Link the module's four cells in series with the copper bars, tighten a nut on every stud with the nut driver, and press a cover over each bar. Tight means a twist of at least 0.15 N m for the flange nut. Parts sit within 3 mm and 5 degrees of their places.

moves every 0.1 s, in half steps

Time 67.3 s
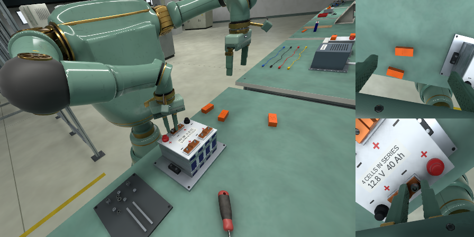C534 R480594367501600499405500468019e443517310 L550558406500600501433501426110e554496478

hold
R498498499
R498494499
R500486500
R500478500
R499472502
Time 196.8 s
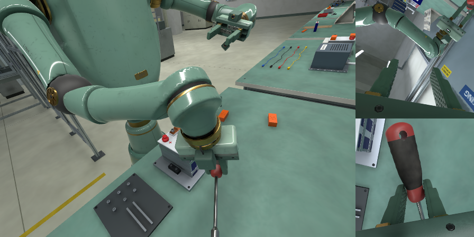C534 R512580311521597515595483475027e434533333 L526524381439512421577532445051e542511494

R481454551517514500500 L485498487528488515500
R483452552517514500500 L486498488530490516505
R484452550517514497500e478514499 L486496488529490518500
R483452549517514497500 L486498488529490518497
R481450551517514500500 L485498490530490516500
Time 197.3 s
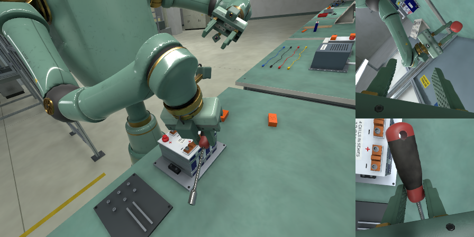C534 R507568323525593525591486461027e427538334 L523523377444523420575556464053e545505492

R481446551517514500500 L487498491530490516500
R483448549517514497500 L487498491530490516500
R483452549517514497500 L487498491530488516500
R480452549516514499500 L485496490530488516500
R481450551517514500500 L485496490530490516504
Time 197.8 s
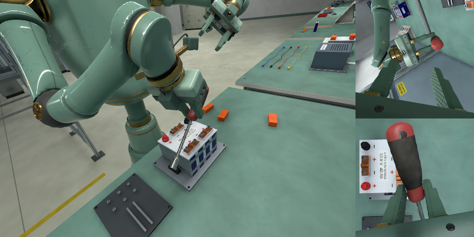C534 R502556336531589533584490447027e422539331 L519523374447536423567573489053e548499488

R483450549518514498500 L485498490529490518500
R484452550517514497500e485502494 L485498490529490518497
R483450549517514497500 L485498490530490516500
R485450546516512499500 L485498490530490516500e511470471
R487460535513510499500 L484498491530490516500
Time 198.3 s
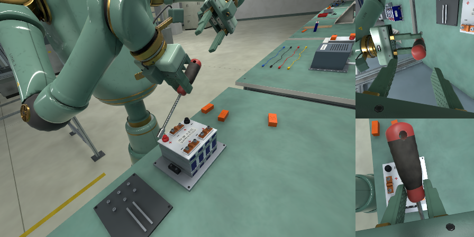C534 R498543347538583541577497436027e418539328 L516522371447547430554583515054e551493481

R491474523508506499500 L484496491530490516500
R495488511 L487496491530490516500
L489498492527490517500
R499498502502500501500 L490498493521492512504
L493498495514494508500
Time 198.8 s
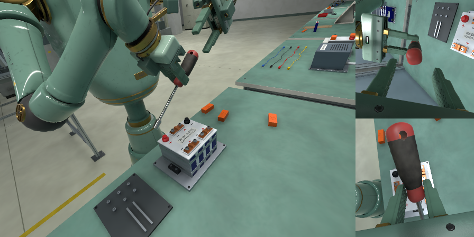C534 R497540350539581543575499434027e417538328 L513522369446556437540583539058e553488474

L496498499508498503500
hold
hold
hold
L500498500500500500503
hold
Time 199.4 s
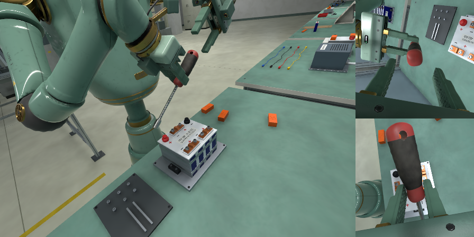C534 R497540350539581543575500434027e417538328 L512522368445557439538582542061e553487473

L500498500500500500497
hold
hold
L493504495504496505497
L489508492508490510500
